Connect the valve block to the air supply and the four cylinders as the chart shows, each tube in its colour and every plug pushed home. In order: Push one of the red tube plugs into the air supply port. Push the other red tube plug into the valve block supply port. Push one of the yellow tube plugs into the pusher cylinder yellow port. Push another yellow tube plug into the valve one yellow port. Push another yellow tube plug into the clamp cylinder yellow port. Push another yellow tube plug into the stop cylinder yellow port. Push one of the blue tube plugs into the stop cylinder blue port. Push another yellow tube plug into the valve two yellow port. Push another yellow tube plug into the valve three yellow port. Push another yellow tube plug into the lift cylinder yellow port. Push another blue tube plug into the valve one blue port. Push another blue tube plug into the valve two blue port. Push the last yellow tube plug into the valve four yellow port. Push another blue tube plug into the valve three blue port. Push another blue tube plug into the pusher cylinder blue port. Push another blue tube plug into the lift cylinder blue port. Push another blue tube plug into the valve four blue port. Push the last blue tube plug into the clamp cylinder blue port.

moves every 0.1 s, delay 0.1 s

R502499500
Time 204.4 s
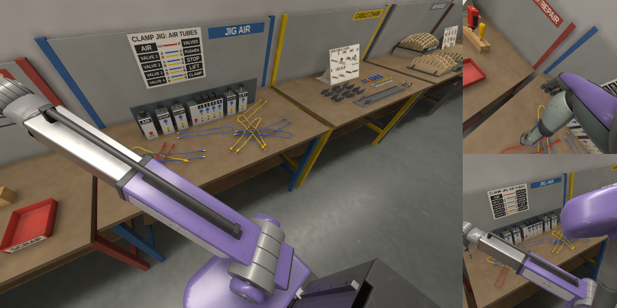C547 R354597355500600500434500575093t515490622i521603619m504605623r487605619l472601598e396558328

R502497500
R501491500e499492499
R501483500e499484499
R501475500e499476500
R502470500e500472500
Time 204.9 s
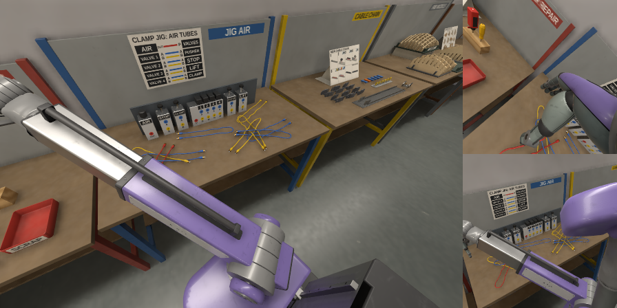C547 R354595355500600500434500575093t515490622i521603619m504605623r487605619l472601598e396554327

R502471501e500473501
R502476500e500477500
R502476500e500477500
R501476500e500476499
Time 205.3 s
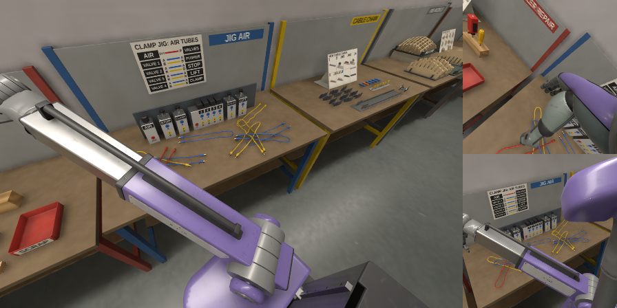C547 R355593354500600500434500575093t515490622i521603619m504605623r487605619l472601598e397553327

R501474500e499476501
R501475500e499476499
R502476500e500477500
R502474500e500475499
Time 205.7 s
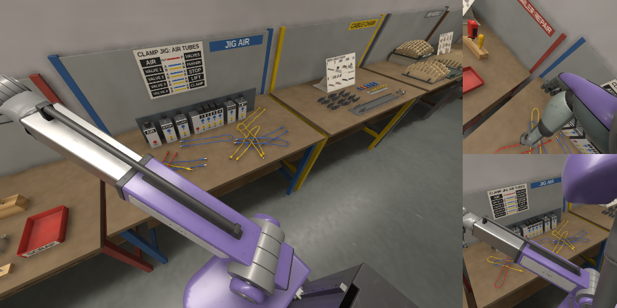C547 R355593356500600500434500575093t515490622i521603619m504605623r487605619l472601598e397553329

R502475501e500476501
R502479500e500480500
R502488500
hold
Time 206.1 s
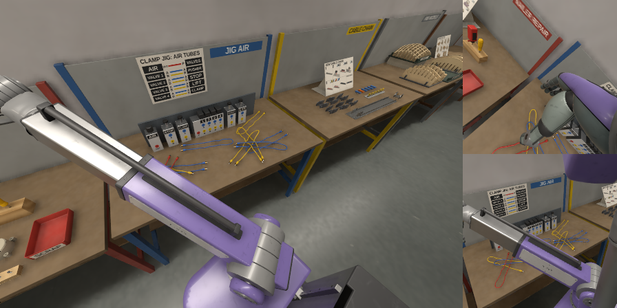C546 R354594354500600500433500574093t515490622i521603619m504605623r487605619l472601598e396554327

hold
hold
hold
hold
Ri499500500m500493501r500498501
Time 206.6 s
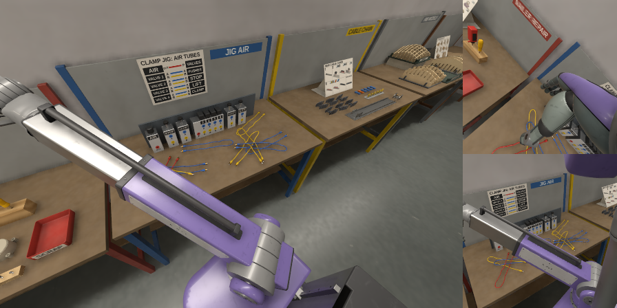C547 R355597355500600500434500575093t515490622i521603619m504605623r487605619l472601598e398557328

Ri497500500m500469498r500479503l500492504
Ri495500500m501449485r500454495l502470507
Rm502445472r503435471l507443493
Ri497500500m502462471r504449461l510442473
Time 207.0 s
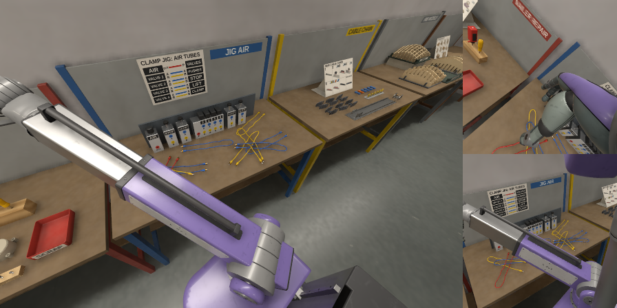C547 R355597355500600500434500575075t515490622i517603619m505556611r488560616l473572605e398557328

Rm501482481l508462470
Rm501494491r501492484l505485476
Rm500497493r500498496l502497493
Rm500498494r500499497l501499498 B499501500
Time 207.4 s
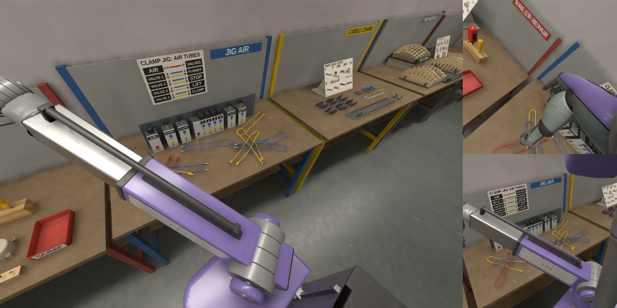C547 R355597355500600500434500575066t515490622i516603619m506538591r491533584l482533574e398557328

Rm500498496r500498494l501499497 B496509500
Rr500499497l501499498 B490521501
Rr500499497l501500498 B485531501
Rr500499498l500500499 B483534501
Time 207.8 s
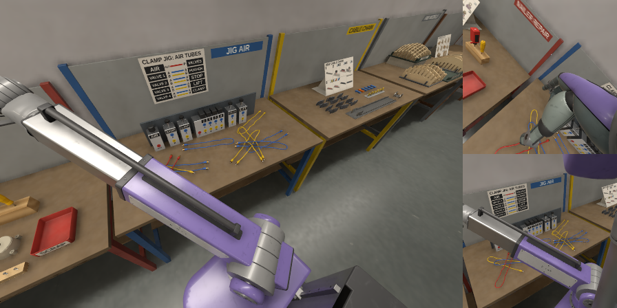C547 R353597350500600500434500575065t515490622i516603619m506536587r491532580l482532572e396557322

B485529501
B491518501
hold
Rr500500499
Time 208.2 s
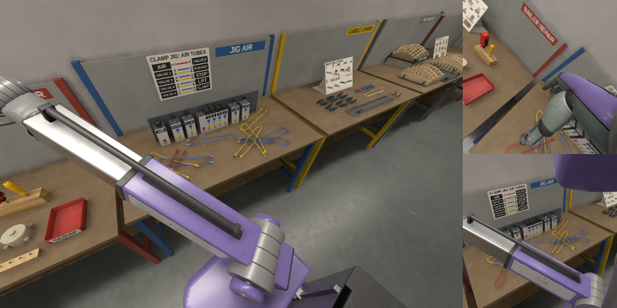C547 R355594356500600500434500575065t515490622i516603619m506536587r491531579l482532571e398555329

hold
hold
hold
R501499500
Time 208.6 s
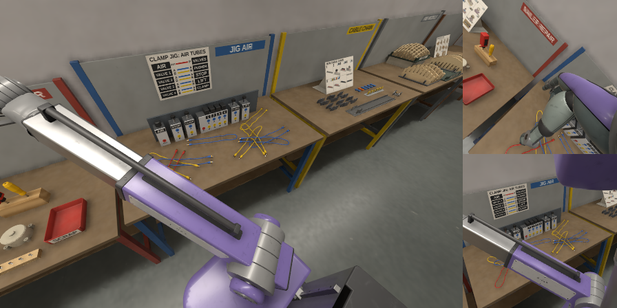C547 R358597357500600500435500576065t515490622i516603619m506536587r491531579l482532571e400558330

hold
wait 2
R507505508500501500500t500502500i500498501
R513512516500502500500t500506500i500495502
R519521526500504501500t500509500i500492502
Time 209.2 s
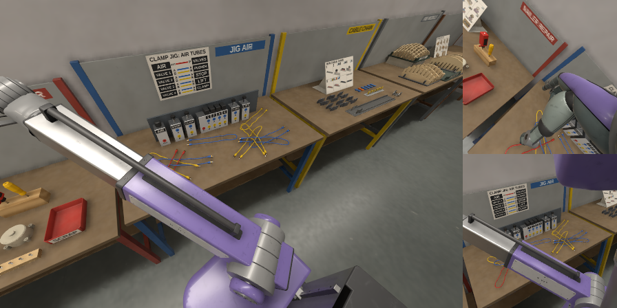C547 R360599360501600500436500577062t515492622i516601619m506536587r491531579l482532571e402560332

R522527531500504501500t500511500i500491502
R527533536499505501500t500510498i499491500
R529534538499505500500t500511492i499491495
R530536539500506500500t500511487i500491490
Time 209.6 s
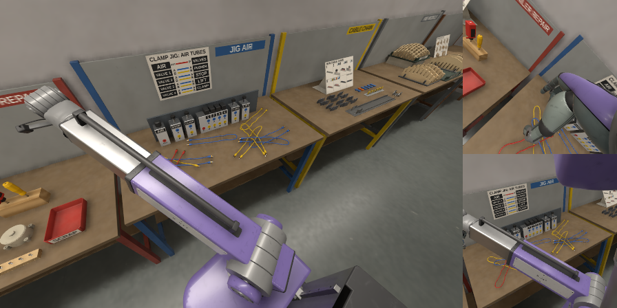C547 R369611373499600499441501580042t515506620i515590620m506536587r491531579l482532571e409570341

R529535539500506501500t500509487i501490486
R529536539500506501500t501509491i502490489
R529534538500506501500t501509494i501490493
R531534540500506500500t501510496i501490497
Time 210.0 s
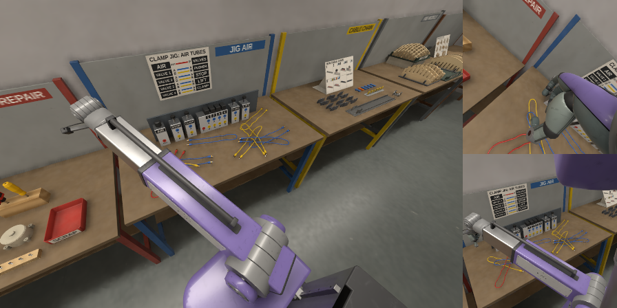C547 R379625387498600498447501585024t516518606i516577606m506536587r491531579l482532571e418582352

R531533540500505500500t500504499i500498499r500500499
R531533541500505500500t501508497i501493497m500499497r500499497l501500498
R530532541501506501500t500501499i500498500m500501500r500500499l501500500
R530532540501506501500t501503499i501497500
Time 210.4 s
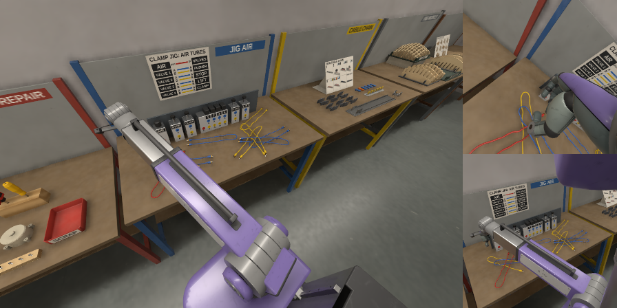C547 R390638402498600498453501588012t517526603i517570604m506536585r491531578l482532569e426593364

R531533539500506501500t501503499i501495499m501500500r500500499l501500500
R531534539500505500500t500499500i500499500m500500501r500501500l500500501
R531535540500506500500t500501500i500498500r500500499
R530535541501506500500t500499501i499502501
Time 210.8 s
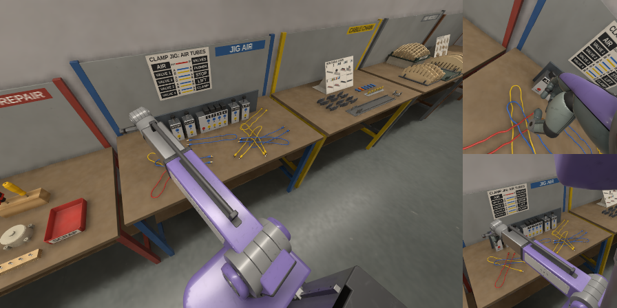C547 R401651417497600498459501591011t517526603i518568604m506536587r491532578l482532570e434604375

R529534541500506501500
R529533540500506501500
R528532539500506501500
R529533539501506501500
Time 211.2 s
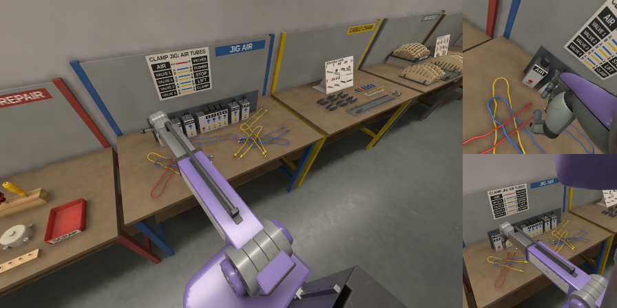C547 R412664432496600497466501594011t517526604i517569605m506536587r491531578l482532570e442615388

R529534540501505500500
R530534540501505500500
R529533539500505500500
R529533538500506501500
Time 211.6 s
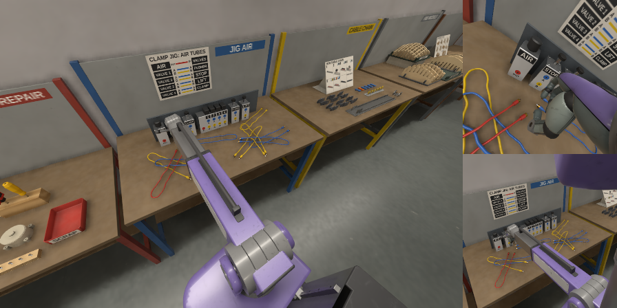C547 R423677447495600498472501596011t517526604i517569605m506536587r491531578l482532570e449626400

R528534539500506501500
R528534540501506501500
R528534539501506500500
R527530536501505500500
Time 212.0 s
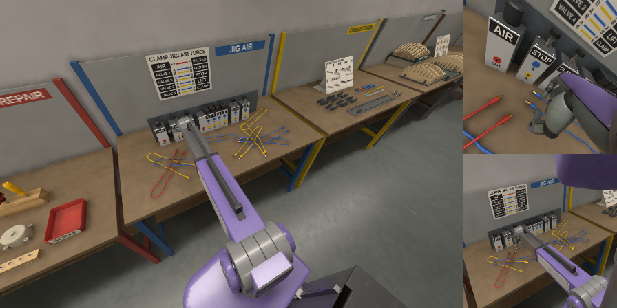C547 R433690462494600498480501598011t517526604i517569605m506536587r491531578l482532570e456637413

R524526531500504500500
R519520523500503501500
R515515516501503501500
R508507508501502500500
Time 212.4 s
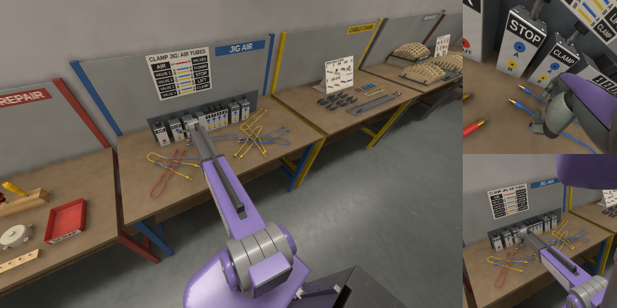C547 R440699471493600498484501599011t517526604i517569605m506536587r491531578l482532570e461645422

hold
hold
R501499499
hold
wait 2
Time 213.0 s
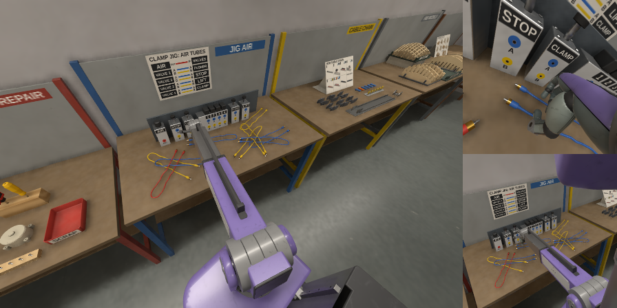C547 R441699472493600499485500599011t517526604i517569605m506536587r491531578l482532570e462646423

R501498499
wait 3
R500499498
R495504497501499500500
R490510495502498501500
R485516493502496501500
R484519492502496501500
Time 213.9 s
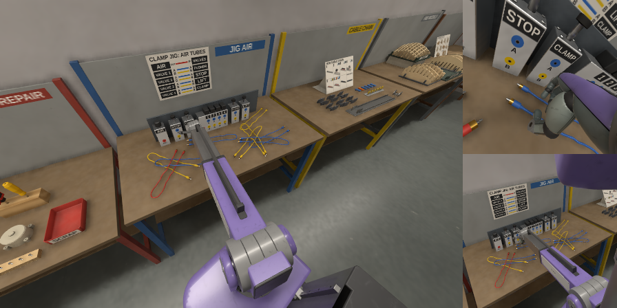C547 R439702471493600500484499599011t517526604i517569605m506536587r491531578l482532570e460649421

R487519493502497500500
R491518495
R495515497501499500500
R497510499
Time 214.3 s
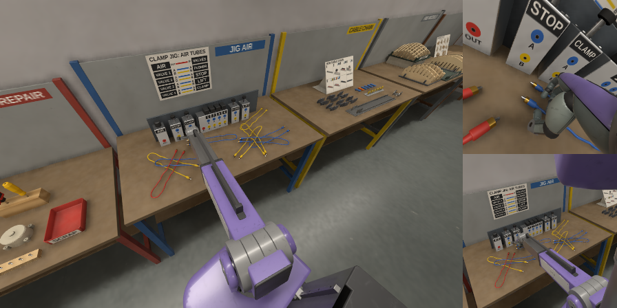C547 R434709469493600502480497598011t517526604i517569605m506536587r491531578l482532570e457656419

R500506499
R501503499
R501501499
hold
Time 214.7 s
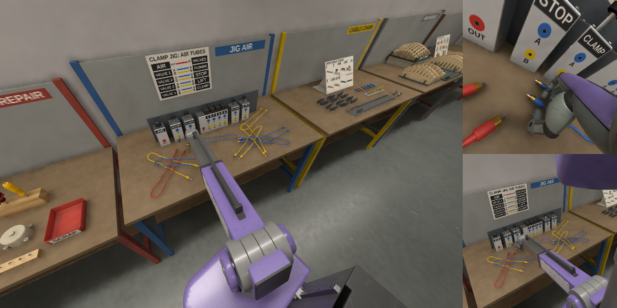C547 R434712469493600502480497598011t518527603i517569605m506536587r491531578l482532570e457657419

hold
R499502499t500503500i500497500
R498502499t500504501i501496500
R498502499
Rt500503501i500496500
R499502500i500496500
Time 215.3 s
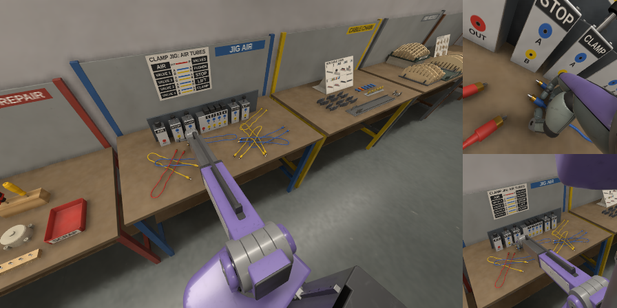C547 R433712469493600502480497598006t517530603i518566605m506536587r491531578l482532570e456657419

Rt501502501i500495500
Rt501502500i501495499
Rt501503500i501495499
Rt501503501i501495499
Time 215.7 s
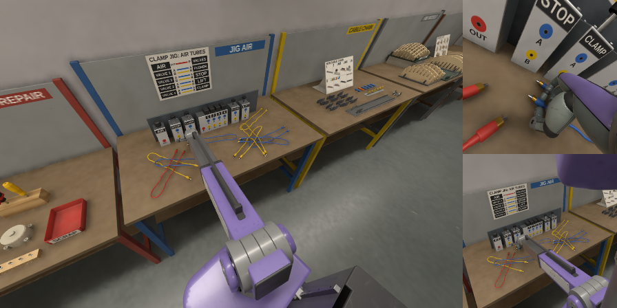C547 R433712469493600502480497598001t517532603i519560604m506536587r491531578l482532570e456657419

Ri499500500
Rt501504499i501495497m500499498r500499498l501500499
Rt502510495i502489493m500498496r500499496l502500497
Rt502514492i503484489m500498496l502499496
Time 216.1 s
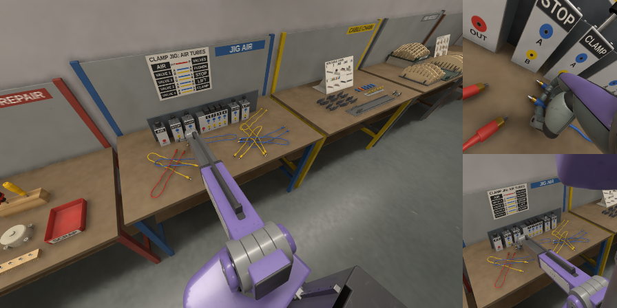C547 R433712469493600502480497598000t517535603i519559604m506536586r491531578l482532570e456658419

R500498500m500498496r500499496l502499496
R500492500t502515492i504484489m500498496r500499496l502499496
R502483498500499500500m500498496r500499496l501500496
R506472494500497500500m500499496r500499496l501499496
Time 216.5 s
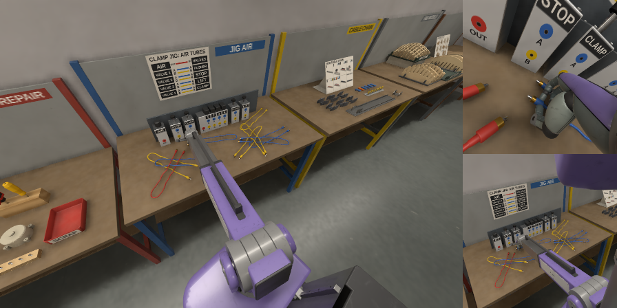C547 R433711469493600502480497598000t518536603i519558604m506533581r491530573l483530564e456655419

R515467486500493500500m500499496r500499496l501500496
R527465478500488500500m500499496r500499496
R538468471499484500500t501514491m501499496r500499496
R543469469499482500500m501499496r500499496l500500498
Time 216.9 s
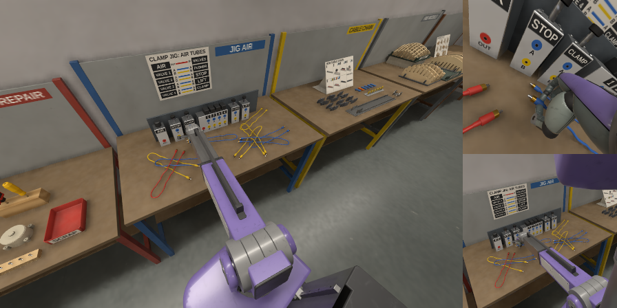C547 R439699463493600501469497595000t518536603i519558604m506532576r492529569l484530559e466645413

R544471468499481500500
R543472467499480500500m500500497r500500496l500501499
R543477464499480500500
R542486460498481500500
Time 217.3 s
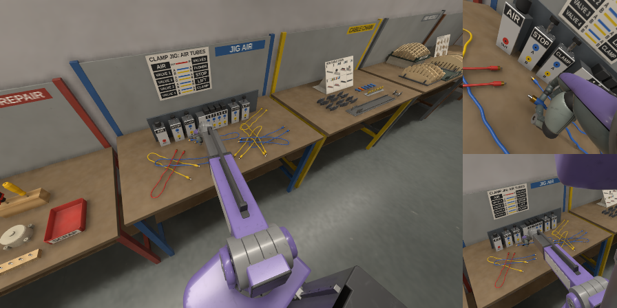C547 R455689451493600499447497585000t517536603i519558604m507531572r492528566l483530557e485636405

R540497458498482500500m500501498r500501497
R537507457499483500500
R534514456499483500500
R533518455499484499500
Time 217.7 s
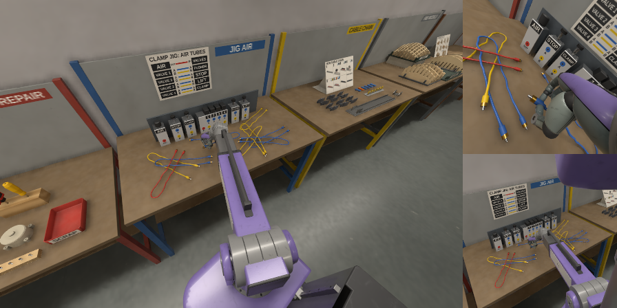C547 R469688436494600497429498571000t517536603i519558604m507532570r492529564l483531557e500637394

R533521453498484499500
R532521453499484499500
R531522453499485499500
R530522454499485499500
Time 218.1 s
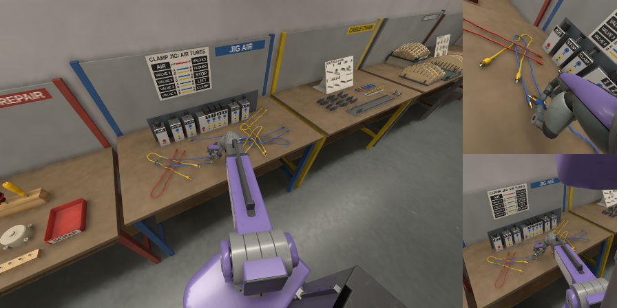C547 R480696418495600496416498555000t517536603i519558604m507532570r492529564l483531557e511642382

R526526461498487499500
R518530474498491500500
R510531486499495500500
R504526494
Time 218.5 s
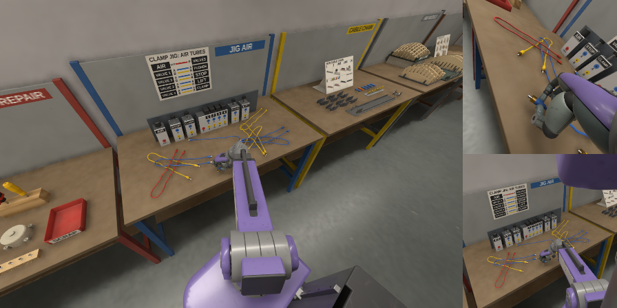C547 R488706405496600494409499542000t517536603i519558604m507532570r492529564l483531557e518651376

R501517498
hold
R500502500
R500500500
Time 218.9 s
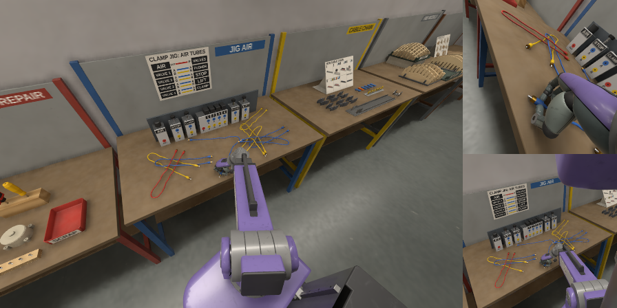C547 R489712405496600494409499541000t517536603i519558604m507532570r492529564l483531557e518654376

hold
Rt501511494i502488493l501500500
Rt500504498i501496498r500500499l501500500
R500499500t500499500i499500500r500500501l500500501
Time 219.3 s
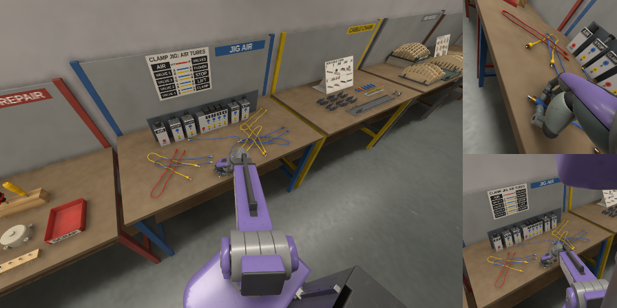C547 R489712405497600494409499541000t517536604i522559604m507532570r492529564l483531556e518654376

Ri497501500r499500500l500500501
Rt501498500r500500499
Ri500500499r500500499
Rt500497501i499502500
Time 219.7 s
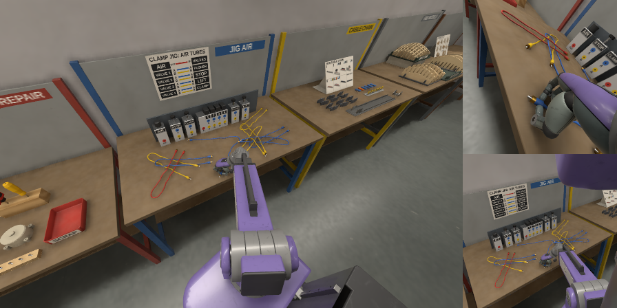C547 R489712405497600494409499541000t517534604i519561605m507532570r492529565l483531557e518654376

Rt499493499i498507500m500501505r500500503l500500504
Rt499491499i498510501m499502509r500501507
Rt500493500i499507501m499500510r500501505l500500509
Rt501498501m499500507l500500505
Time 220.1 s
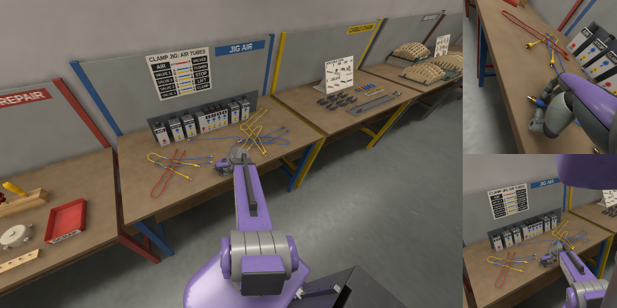C547 R489712405497600494409499541010t516526603i517569605m507534578r492529570l483531561e518654376

Rm500501503r499502507l500501508
Rm500501503
Rm500501503r499500504l500501506
R499498500m500501503r500500502l500501502
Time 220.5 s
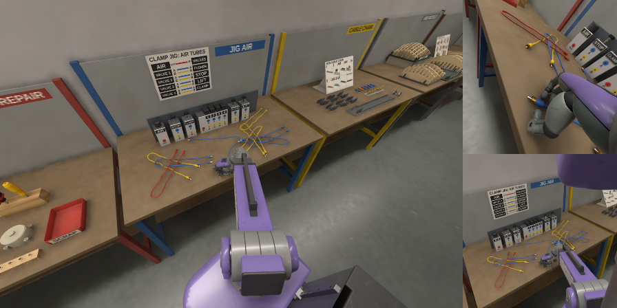C547 R489712405497600494409499541010t518526604i517569605m506534582r491531577l482532569e518654376

R499493500m500501503r500500501l500501502
R500485500m500501503
R502475503i500499500m500501503
R504468507m500501502
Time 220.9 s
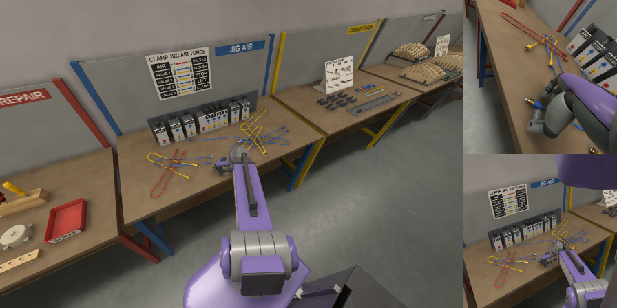C547 R489707405497600494409499541011t518526604i517570606m507535586r491531578l482532570e518650376

R505468512m500501501
R507473516
R507484517
R507494516
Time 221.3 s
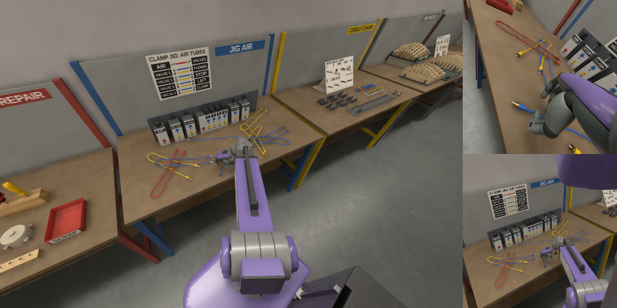C547 R491697410497600494409500541011t518526604i517569606m507536587r491531579l482532570e520642381

hold
R502500504
hold
hold
R495498508500505500500
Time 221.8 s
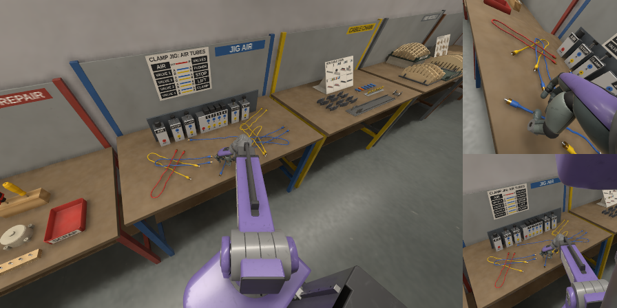C547 R492697413497600494409499541011t518526604i517569606m507536587r491531579l482532570e521642383

R489497518500510500500
R482496530500517500500
R477495538500521500500
R472494545501525501500
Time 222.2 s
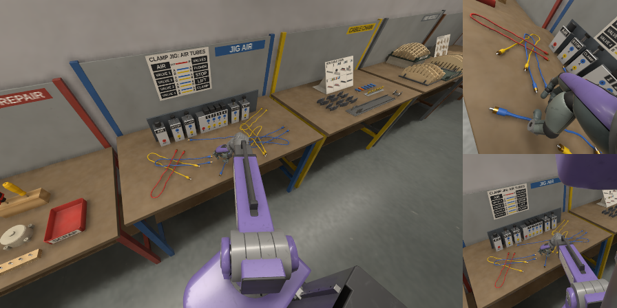C547 R487696422496600494418500557011t518526604i517569606m507536587r491531579l482532570e515641388

R469494549501527501500
R469494549502527501500
R469494549502528500500
R469495549502528500500
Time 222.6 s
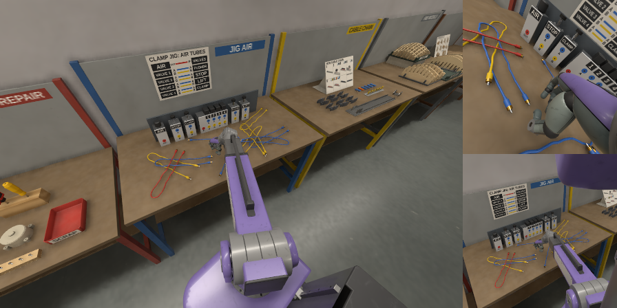C547 R476694441493600496442499582011t518526604i517569606m507536587r491531579l482532570e502640398

R469497548502528500500
R469502548502528500500
R469506547502527500500
R470510547502527500500
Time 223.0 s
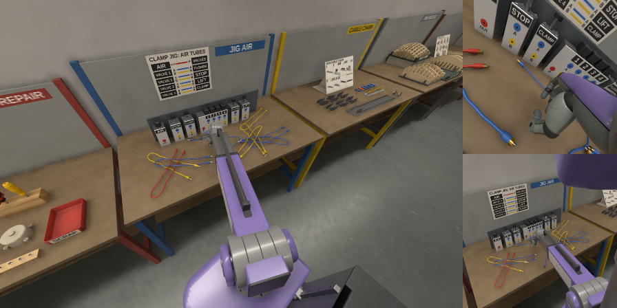C547 R464694459493600499474499597011t518526604i517569606m507536587r491531579l482532570e485641409

R471511546502526500500
R473510541502524500500
R476509535502521500500
R482507526502517500500
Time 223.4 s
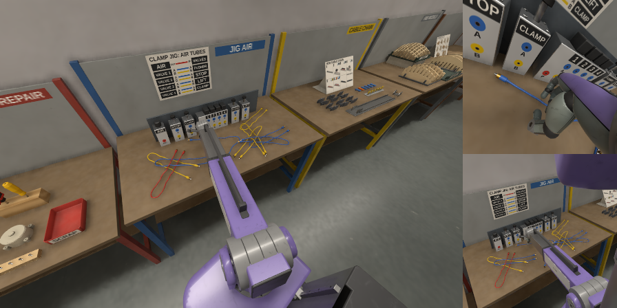C547 R454698475493600503505498600011t518526604i517569606m507536587r491531579l482532570e469645422

R487505520501512500500
R493502511501507500500
hold
hold
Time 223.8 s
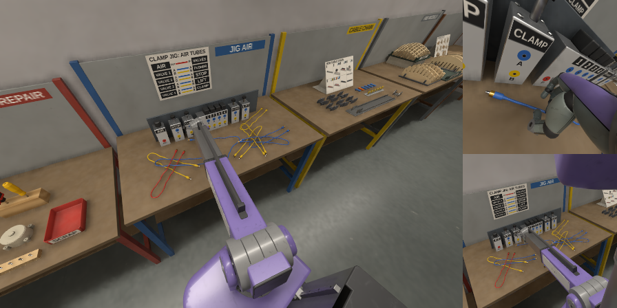C547 R451700480493600504516497599011t518526604i517569606m507536587r491531579l482532570e462647427

R501499499
hold
R498502500t500501499i500498499r500500499
R492507501t500504499i501495498m500500498r500499497l501500499
R486513503t500501499i500499499m500501500r500500499l500500501
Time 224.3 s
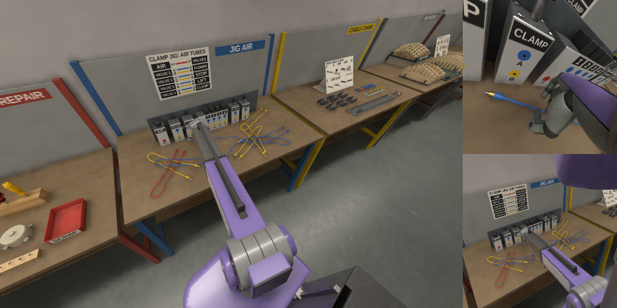C547 R450701480493600505516497599010t518527604i517568605m507536587r491531578l482532570e461648427

R482518504t500500501l500500501
R483519504t500499501i500502501
R486519503
R492517501500500500500
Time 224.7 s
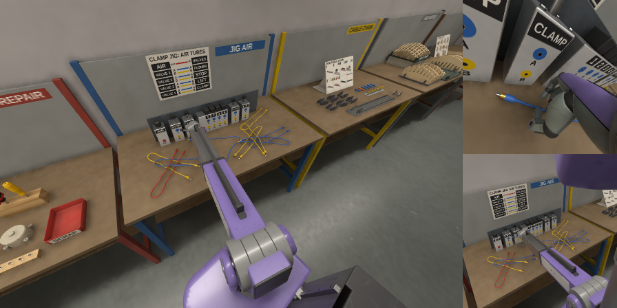C547 R444708482493600504516497599010t518528604i518568605m507537586r491531578l482532570e456655429

R496513500
R499508500
R500505499
R501503500
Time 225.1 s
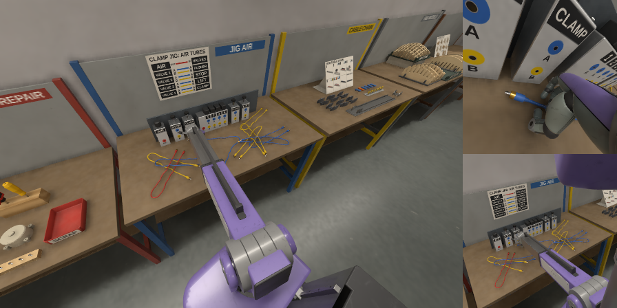C547 R442712482493600504516497599009t517528604i518568605m507537586r491531578l482532570e454658430

R501502500
R501501500i499499500
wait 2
R501503499t500503501i500497500
R500504499t501505501i501496500
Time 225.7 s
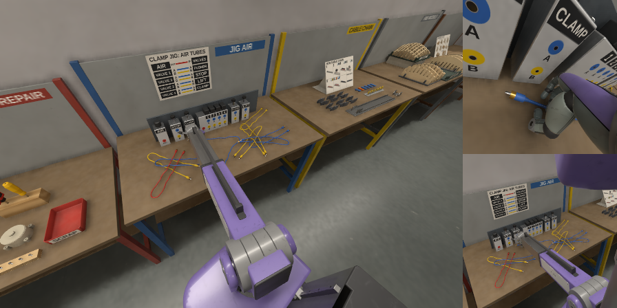C547 R442712483493600504516497599009t517528603i518567605m507537587r491531578l482532570e454658430

Ri501496500
R501504500t501503501i501496500
Ri500496500
Rt500502501i500496500
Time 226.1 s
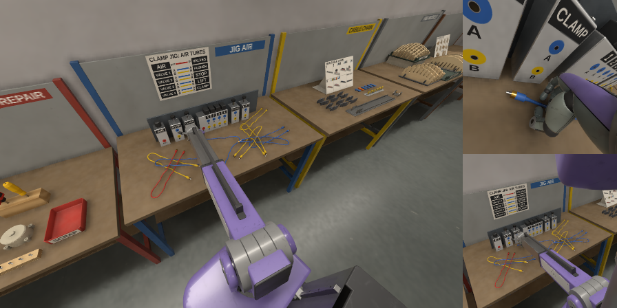C547 R442712483493600504516497599002t517532603i519562604m507537587r491531578l482532570e454658430

Rt500502501i500496499
Rt500503501i501495499
Rt500503501
Rt500503501i500496499
